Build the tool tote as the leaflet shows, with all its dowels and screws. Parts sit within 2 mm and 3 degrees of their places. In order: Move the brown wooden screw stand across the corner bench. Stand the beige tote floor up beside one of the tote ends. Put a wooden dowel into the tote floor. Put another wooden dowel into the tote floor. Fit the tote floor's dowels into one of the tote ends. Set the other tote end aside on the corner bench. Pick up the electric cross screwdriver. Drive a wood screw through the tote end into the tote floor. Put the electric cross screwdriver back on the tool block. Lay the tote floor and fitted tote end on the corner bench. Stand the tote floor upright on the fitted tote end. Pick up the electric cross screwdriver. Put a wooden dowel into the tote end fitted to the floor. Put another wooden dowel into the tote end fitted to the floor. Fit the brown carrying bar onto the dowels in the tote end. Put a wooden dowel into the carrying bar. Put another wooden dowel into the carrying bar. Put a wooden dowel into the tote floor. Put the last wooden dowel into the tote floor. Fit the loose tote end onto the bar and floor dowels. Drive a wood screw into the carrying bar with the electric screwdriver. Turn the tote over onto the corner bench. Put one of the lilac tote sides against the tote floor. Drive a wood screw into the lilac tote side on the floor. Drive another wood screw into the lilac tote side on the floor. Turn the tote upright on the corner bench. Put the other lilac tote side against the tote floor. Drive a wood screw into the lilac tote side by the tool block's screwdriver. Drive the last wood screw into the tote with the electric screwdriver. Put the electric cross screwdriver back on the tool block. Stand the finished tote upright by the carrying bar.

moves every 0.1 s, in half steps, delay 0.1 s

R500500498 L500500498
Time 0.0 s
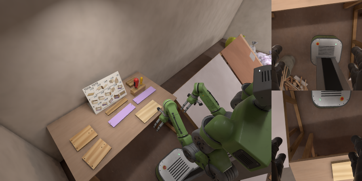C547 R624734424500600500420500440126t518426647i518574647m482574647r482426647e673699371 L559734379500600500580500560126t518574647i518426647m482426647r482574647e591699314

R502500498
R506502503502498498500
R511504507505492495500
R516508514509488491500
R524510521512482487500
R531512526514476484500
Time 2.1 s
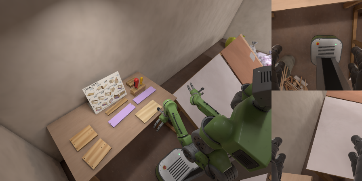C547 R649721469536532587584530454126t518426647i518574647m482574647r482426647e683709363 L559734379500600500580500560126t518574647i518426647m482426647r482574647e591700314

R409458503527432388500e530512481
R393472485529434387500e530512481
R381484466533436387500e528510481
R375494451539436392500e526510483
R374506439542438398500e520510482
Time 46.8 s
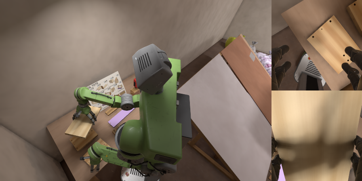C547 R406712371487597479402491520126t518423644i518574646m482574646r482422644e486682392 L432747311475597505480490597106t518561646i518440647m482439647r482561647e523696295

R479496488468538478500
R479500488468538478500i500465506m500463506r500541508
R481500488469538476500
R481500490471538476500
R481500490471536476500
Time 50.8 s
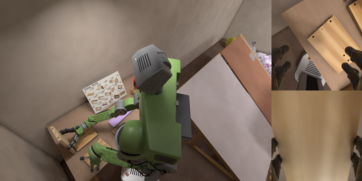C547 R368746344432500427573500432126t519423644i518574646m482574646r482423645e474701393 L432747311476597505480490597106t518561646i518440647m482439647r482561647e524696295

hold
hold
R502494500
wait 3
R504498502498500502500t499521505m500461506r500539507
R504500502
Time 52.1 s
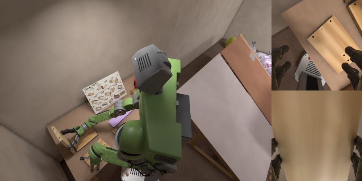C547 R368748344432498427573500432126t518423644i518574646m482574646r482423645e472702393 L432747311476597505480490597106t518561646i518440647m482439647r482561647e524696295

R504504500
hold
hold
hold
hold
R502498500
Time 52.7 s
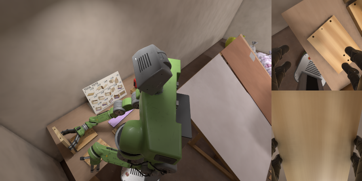C547 R369750344432497427573500432126t518423644i518574646m482574646r482423645e471703393 L432747311476597505480490597106t518561646i518440647m482439647r482561647e524696295

R502500500
R504500500
R504500500500500502500
hold
hold
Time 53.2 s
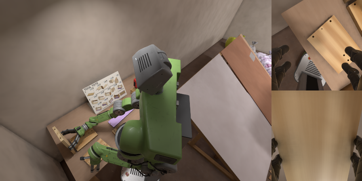C547 R369750344432497427573500432126t518423644i518574646m482574646r482423644e470703393 L433747311476597505480490597106t518561646i518440647m482439647r482561647e524696295

R504500500500500500500t500516505i500472506m500471506r500529507
Rt500505502i500491503m500491503r500509503
Rt500499500i500501500m500501500r500499500
R502500500t500499500i500501500m500501500r500499499
Rt500499500i500502500m500502500r500499499
Rt500499500i500502500m500502500r500499499
Rt500495497i500505497m500505497r500495496
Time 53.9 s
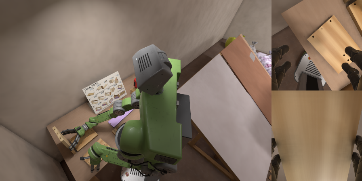C547 R369750344432497427573500432126t518420643i518577645m482577645r482420643e470703393 L433747311476597505480490597106t518561646i518440647m482439647r482561647e523696295

Rt500492494i500509494m500509494r500488492
Rt500490492i500512491m500512491r500484490
Rt500493495r500489493
Rt500497498m500506496r500496497
Rr500502501
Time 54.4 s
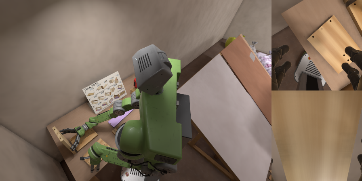C547 R369750344432497427573500432126t518409635i518589637m482589637r482406634e470703393 L433747311476597505480490597106t518561646i518440647m482439647r482561647e523696295

Rr500504503
hold
R502496500e506506501
R500490498e512506499
R500482498
R496472496502500498500
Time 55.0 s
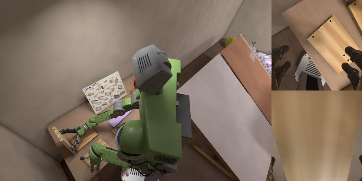C547 R368750344432497427573500432126t518410636i518590636m482591636r482410636e471704393 L432747311476597505480490597106t518561646i518440647m482439647r482561647e523696295

R495464493i500500501
R493462491502500498500
R495466491
R497472494i500499500
R498482498
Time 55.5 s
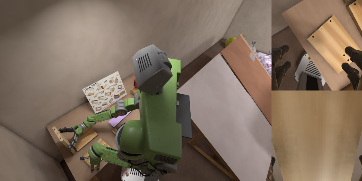C547 R367743342432499427573500432126t518410636i518591636m482591636r482410636e475702393 L433747311476597505480490597106t518561646i518440647m482439647r482561647e523696295

R498488500500500500500
hold
hold
Rt500502502i500498502m500496503r500504503
Rt500508506i500492506m500490507r500510507
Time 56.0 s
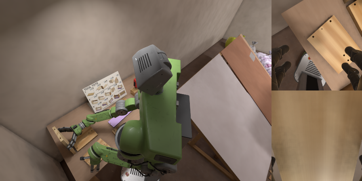C547 R366740342432499427573500432126t518410636i518590636m482590636r482410636e475701393 L432747311476597505480490597106t518561646i518440647m482439647r482561647e523696295

Rt500512508i500488508m500486509r500514509
Rt500512508i500487508m500486508r500514508
Rt500511506i500487506m500486505r500507503
Rt500506502i500499500m500500499r500500499
Ri500488504m500486505r500515505
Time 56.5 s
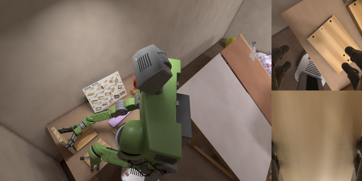C547 R366739342432499427573500432126t518421644i518579644m482578644r482420643e475701393 L432747311476597505480490597106t518561646i518440647m482439647r482561647e523696295

Rt500514504i500474507m500472508r500531509
Rt500521506i500461509m500458509r500543509
Rt500521506i500463508
Rr500540508
hold
Ri500465507
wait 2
Li500499499m500499499r500501500
Lt500504501i500496500m500496500r500504501
Lt500508501i500491500m500491500r500509500
Lt500511500i500488500m500489500r500511500
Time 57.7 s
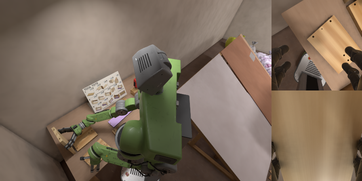C547 R366739342432499427573500432126t518423644i518575644m482576645r482423644e475701393 L432747311476597505480490597108t518562647i518439647m482438647r482562647e523696295

Lt500509500i500491500m500491500r500509500
Lr500505500
hold
hold
hold
L504500504498508500500t500494500i500505500m500506500r500494500
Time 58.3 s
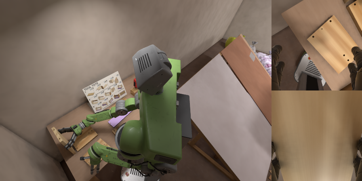C547 R366739342432499427573500432126t518423644i518575644m482576645r482423644e475701393 L432747311476597505480490597126t518574647i518426647m482426647r482574647e523696295

R504500500 L505502509496518500500t500488500i500511500m500511500r500488500
R504500502500500502500 L506504515494534501500i500511500m500511500
R506500503 L508508519490548501500t500491499i500510499m500510499r500490499
R506500503498500502500 L509510523488558501500t500494499i500510499m500510499r500490499
R506502503 L511510527488564499500t500494500i500511500m500511500r500489500
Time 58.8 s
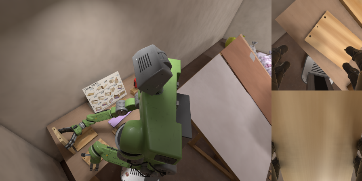C547 R366740342432498427573500432126t518423644i518575644m482576645r482423644e476702393 L433748314476597506502494600108t518562647i518438647m482439647r482562647e523697294

R504502502 L511510527488566501500t500494500i500512500m500512500r500488500
L511510527488568501500t500493500i500512498m500512498r500487498
L511510527488568501500t500493500i500512495m500512495r500488495
Ri500466507r500540508 L511510525490566501500t500492500i500512489m500512489r500487489
L513510526490566501500t500492499i500513486m500513486r500488486
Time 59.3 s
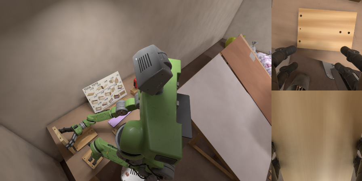C547 R367740342432497427573500432126t518423644i518575644m482576645r482423644e476702393 L436751320480598507553505585083t518553647i518454646m482455646r482545646e521699292

L513510526490568501500t500491496i500511489m500511489r500489489
L513510528490568501500t500491492i500510494m500510494r500490494
L515508526490566501500t500490488i500510498m500509498r500490498
L515508526490566501500t500488487i500511499m500511499r500488499
L515508526490566501500t500490492i500507500m500507500r500495500
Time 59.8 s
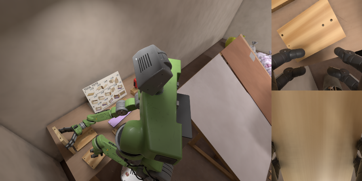C547 R367740342432497427573500432126t518423644i518575644m482576645r482423644e476702393 L439754328484598508594512533048t518537639i518474631m482474631r482526631e518701290

L517510526492568501500t500492496i500505500m500505500r500495500
L517508526492568501500t500494499i500504500m500504500r500496500
L515508524492566503500t500495500
L515510524492566503500t500493500
L517508524492568501500t500494500
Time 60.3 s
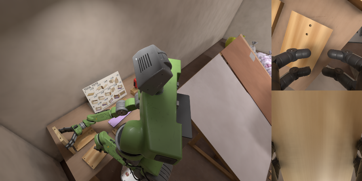C547 R367740342432497427573500432126t518423644i518575644m482576645r482423644e476702393 L443757334488599508595514473026t518524631i518483631m482483631r482517631e516703288

L520508522492568501500t500494500
L518508522494568501500t500499499i500502499m500502499r500498499
L518508522494568501500t500496497i500508496m500508496r500493496
L520508522494568501500t500499499i500502499m500502499r500499499
L520510522494568501500t500495499i500505498m500505498r500495498
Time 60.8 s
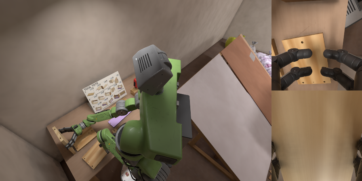C547 R367740342432497427573500432126t518423644i518575644m482576645r482423644e476702393 L447759339491599508566512426018t518518630i518484630m482484630r482515630e513705288

L520508522494568501500t500500502i500496503m500496503r500504503
L520508520494568501500i500496502m500496502r500504502
L520508520494568501500
L522508521496568502500
L522506521496568502500
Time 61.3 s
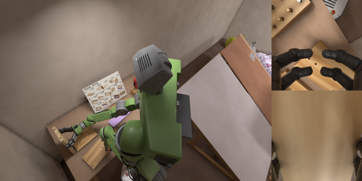C547 R367740342432497427573500432126t518423644i518575644m482576645r482423644e476702393 L452762345494600506505506400015t518516631i518485630m482485630r482515630e510707288

Rt501521506i500467507r500541508 L522508521496568502500
L520508520496568502500
L522508519496568500500
L522506519494568499500
L522508519496568502500
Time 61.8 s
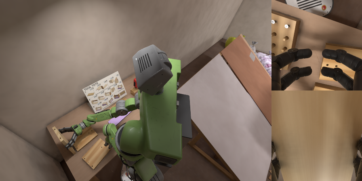C547 R367740342432497427573500432126t518423644i518576644m482576645r482424644e476702393 L457764350496600505446502416016t518516631i518484630m482484630r482516630e508709288

L522508519496568502500
L524508517496568500500
L524506517496568500500
L524506517496568500500
L524504517498568500500
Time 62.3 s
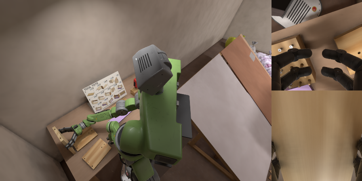C547 R367740342432497427573500432126t518423644i518576644m482576645r482424644e476702393 L462766355498600502407499462016t518516631i518484630m482484631r482516630e505710289

L524506515498566500500
L522506515498564500500
L521504512498556500500
L517504508498542500500
L511502505498528500500
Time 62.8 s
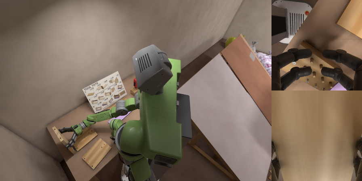C547 R367740342432497427573500432126t518423644i518576644m482576645r482424644e476702393 L468767359499600501402499519016t518516631i518484630m482484631r482516630e503712290

hold
L502500502500504498500
hold
Le500536502
hold
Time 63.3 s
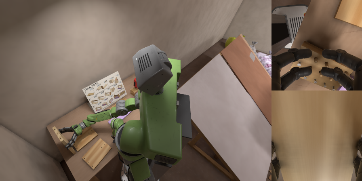C547 R367740342432497427573500432126t518423644i518576644m482576645r482424644e476702393 L469768360500600500405500532016t518516631i518484630m482484631r482516630e502712290

hold
L502504498
L502510498
L504520498
L504526496500500502500
L502528496
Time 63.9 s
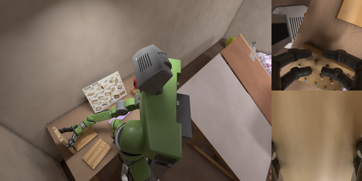C547 R367740342432497427573500432126t518423644i518576644m482576645r482424644e476702393 L470771359500600500405500532016t518516631i518484630m482484631r482516630e502713290

Rt500522506i500468507 L502524500
L502518500
L502512500
hold
hold
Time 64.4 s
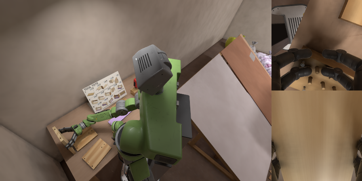C547 R367740342432497427573500432126t518424644i518576644m482576645r482424644e476702393 L470776359499600500405499532016t518516631i518484630m482484631r482516630e503714289

hold
L500500502
hold
L500500502500502498500
hold
L502500500500500500500
hold
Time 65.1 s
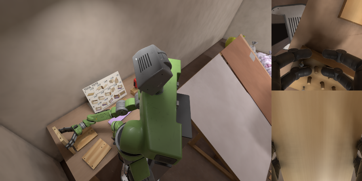C547 R367740342432497427573500432126t518424644i518576644m482576645r482424644e476702393 L469776359500600500405500533016t518516631i518484630m482484631r482516630e503714290

hold
Lt500496500i500503500m500503500r500497500
Lt500494500i500505500m500505500r500495500
Lt500494500
Lt500496500i500505500m500505500r500495500
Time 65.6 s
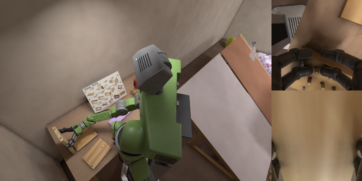C547 R367740342432497427573500432126t518424644i518576644m482576645r482424644e476702393 L470776359500600500405500532009t518512631i518487631m482487631r482513631e503714290

Lt500497500i500505500m500505500r500495500
Lt500497500i500505500m500505500r500495500
Lt500496500i500505500m500500499r500501500
Lt500496500i500504500m500499499r500501499
Lt500500499i500502499m500504498r500496498
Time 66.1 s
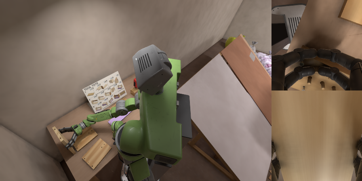C547 R367740342432497427573500432126t518424644i518576644m482576645r482424644e476702393 L470776359500600500405500532000t518507631i518493631m482490631r482511631e503714290

Lt500499497i500504496m500507497r500492496
hold
Li500504497
Lr500494497
hold
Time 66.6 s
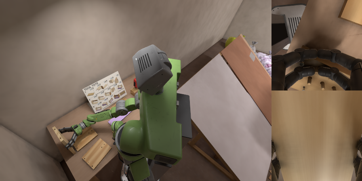C547 R367740342432497427573500432126t518424644i518576644m482576645r482424644e476702393 L470776359500600500405500532000t518507629i518495629m482490631r482510631e503714290

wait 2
L500496500
L502490500
L502482500
L502472500
L502462500502500504500
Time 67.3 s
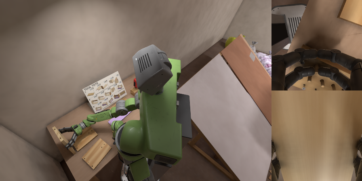C547 R367740342432497427573500432126t518424644i518576644m482576645r482424644e476702393 L470774359500600500405500532000t518507629i518495629m482490631r482510631e503714290

L502452500505502509500
L498442498512502518500
L493432495515502524500
L479426489519502526500
Rt500522506i501469507m501460508r501541508 L461424485519502526500
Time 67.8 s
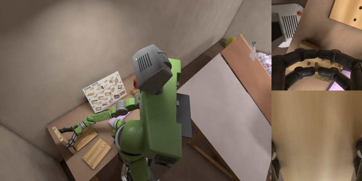C547 R367740342432497427573500432126t518424644i518576644m482576645r482424644e476702393 L469761359489599508406487533000t518507629i518495629m482490631r482510631e504711284

L442420479518500522500
L430418476514498518500
L422420475511498513500
L417422472509496511500
L415424472507494509500
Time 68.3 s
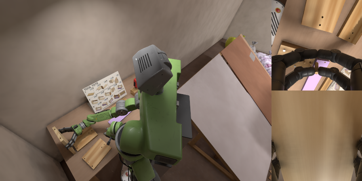C547 R367740342432497427573500432126t518424644i518576644m482576645r482424644e476702393 L455742355473594521410467530000t518507629i518495629m482490631r482510631e511708280

L415424472505494507500
L412426474505494505500
L410426473504492502500
L407428471504490500500
L405430469502490498500
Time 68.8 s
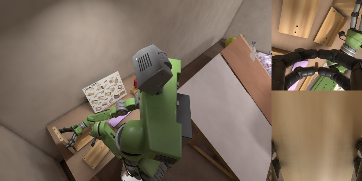C547 R367740342432497427573500432126t518424644i518576644m482576645r482424644e476702393 L430721347467591526411461523000t518507629i518495629m482490631r482510631e505706295

L403432467500488496500
L401434466501486494500
L399436468499482490500
L397440470497480488500
L397452472494476485500
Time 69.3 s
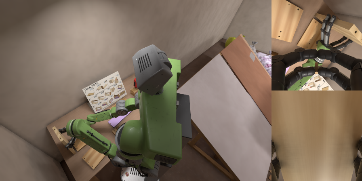C547 R367740342432497427573500432126t518424644i518576644m482576645r482424644e476702393 L404704338470592524407467512000t518507629i518495629m482490631r482510631e482693305

L403466472492472481500
L418488478489468477500
L439512485487464474500
L464538494485464474500
L484554500485468476500
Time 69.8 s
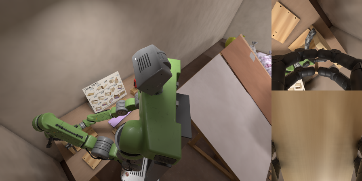C547 R367740342432497427573500432126t518424644i518576644m482576644r482424644e476702393 L383698331483598512402484493000t518507629i518495629m482490631r482510631e457673309

L498550504488476482500
L502536504491484489500
L502516502496492496500
L502506502
hold
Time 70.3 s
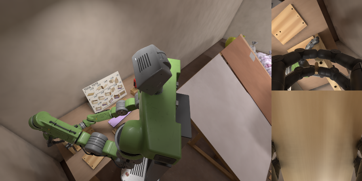C547 R367740342432497427573500432126t518424644i518576644m482576644r482424644e476702393 L379708330499600500404499472000t518507629i518495629m482490631r482510631e451670312

hold
L498502502500500500500e496492502
L492504501e492490501
L488506501e488494503
L490506501e488498503
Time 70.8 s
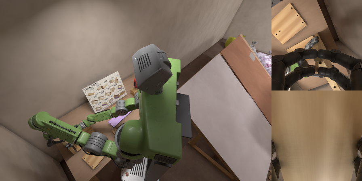C547 R367740342432497427573500432126t518424644i518576644m482576645r482424644e476702393 L378709331500600500404500471000t518507629i518495629m482490631r482510631e450669312

L494504499e492498501
hold
hold
hold
L502502504
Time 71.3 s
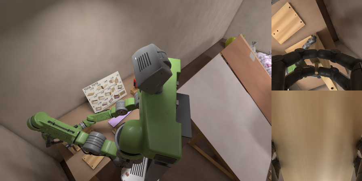C547 R367740342432497427573500432126t518424644i518576644m482576645r482424644e476701393 L377710331500600500404500471000t518507629i518495629m482490631r482510631e449669312

L501508506
L502510504
L504510500
hold
Lm500506497
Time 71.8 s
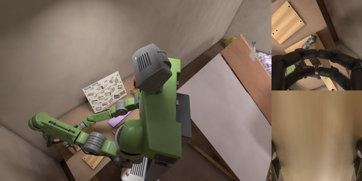C547 R367740342432497427573500432126t518424644i518576644m482576644r482424645e476701393 L377712331499600500404500471000t518507629i518495629m482490630r482510630e449670312

L502502500
hold
Li500503499
Lt500501500i500500499m500503499r500497499
Lt500505501i500494501m500498500r500502500
Lt500508501i500490501m500494500r500506500
Lt500507501m500493500r500506500
Li500494501r500506500
Lm500498500r500502500
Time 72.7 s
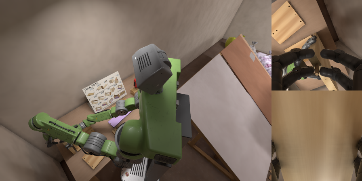C547 R367740342432497427573500432126t518424644i518576644m482576644r482424645e476701393 L377713331500600500404500471011t518514630i518487630m482486630r482514630e449670312

hold
hold
L502496500
L502492500
L502484500
L504478500
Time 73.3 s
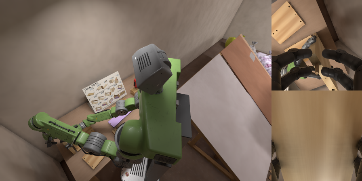C547 R367740342432497427573500432126t518424644i518576644m482576644r482424645e476701393 L377711331499600500404500471015t518516631i518485631m482484630r482516630e449670312

L504478500
L502484498498500500500
L502490498
hold
hold
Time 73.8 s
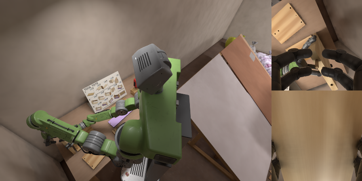C547 R367740342432497427573500432126t518424644i518576644m482576644r482424645e476701393 L377708331499600499404499471015t518516631i518485631m482484630r482516630e449667312

hold
Lt500494500i500505500m500505500r500495500
hold
Rm501459508r501540508 Li500505500
Lt500496500i500505500m500505500r500495500
Li500505500m500505500r500495500
Lt500497500i500505500
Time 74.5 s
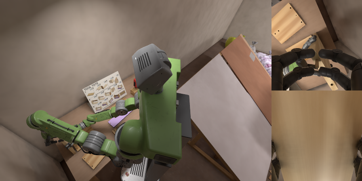C547 R367740342432497427573500432126t518424644i518576644m482576645r482424644e476701393 L377708331500600499404499471004t518510631i518490631m482489630r482511630e449667312

Lt500496500i500505500m500505500r500495500
Lt500499499i500503498m500503499r500497499
Lt500491493i500514490m500514491r500486491
L502500502t500483487i500525480m500524481r500476481
L502502502t500479482i500530472m500530472r500470472
L502502502502498500500
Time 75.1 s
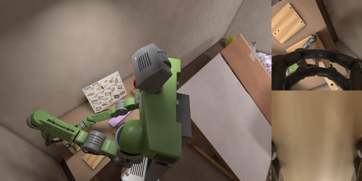C547 R367740342432497427573500432126t518424644i518576644m482576645r482424644e476701393 L377708331500600499404499471000t518505629i518495629m482495629r482505629e449667312

Li500530473m500529474r500471474
hold
hold
L502506500t500480483
L502514500
L502520500r500471473
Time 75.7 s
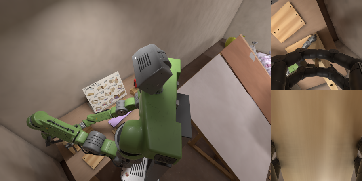C547 R367740342432497427573500432126t518424644i518576644m482576645r482424644e476701393 L377709331500600500404500470000t518505629i518495630m482495629r482505629e449667312

L502522500
Ri501470507m501459508r501540508 L502528500
L502534498
L502538498r500471474
L502544498
